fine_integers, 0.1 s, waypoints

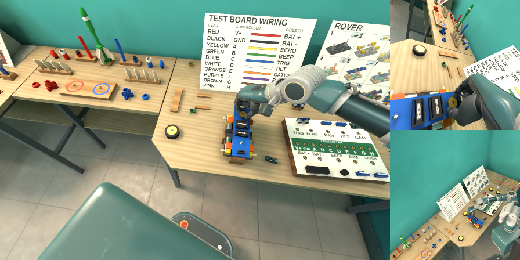R 511 55 876, -1 0 -100, 33 94 -1, 9, tips 15 30 124, 16 64 125, 7 45 63, -10 43 56, -22 42 51. Base. Head 28 58. Camera 115 30 1351, 46 25 -85, 48 -88 0
51104,5496,87613,-5306,-30915,78,934,1468,2985,12407,1609,6355,12515,679,4482,6270,-1020,4332,5608,-2205,4202,5103,0,0,0,4955,10169

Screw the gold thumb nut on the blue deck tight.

51087,5502,87604,-4636,-31067,173,0,1368,2985,12407,1509,6355,12515,679,4487,6266,-1065,4372,5613,-2168,4203,5100,23,8,5,4955,10169
